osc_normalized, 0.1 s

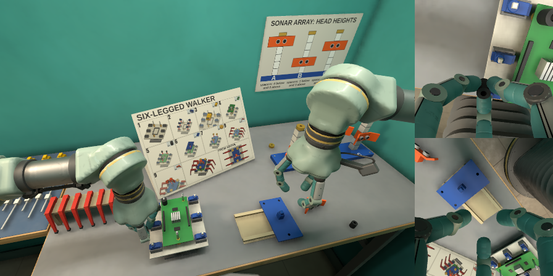R 345 -288 224, 0 0 -100, -34 94 0, 34, tips 0 -25 147, 21 13 146, -22 13 147. L 402 73 106, 0 0 -100, 63 -77 0, 9, tips 0 13 146, 11 -6 146, -12 -6 146. Base. Head -13 38. Camera 110 -21 605, 76 -18 -62, -23 -97 0

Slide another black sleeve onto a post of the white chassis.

[0.000, 0.000, 0.000, 0.000, 0.000, 0.000, 0.51, 0.000, 0.000, 0.000, 0.000, 0.000, 0.000, 0.000, 0.000, 0.000, -0.036, -0.105, 0.043, 0.000, 0.000, 0.000, 1.00, 0.000, 0.000, 0.000, 0.000, 0.000, 0.000, 0.000, 0.000, 0.000, 0.000, 0.000, 0.000, 0.000, 0.000]
